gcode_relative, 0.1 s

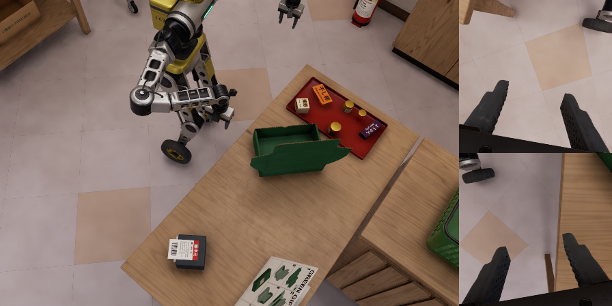R 335 -336 985, 0 0 -100, 100 0 0, 60. L 381 327 981, 0 0 -100, -100 0 0, 60. Base. Camera 685 -1128 2448, -15 42 -90, 90 43 5

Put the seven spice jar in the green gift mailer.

T2 G91 G1 X0.0 Y-0.8 Z-0.1
M100 (base) 30.2 -1.2 -2.7
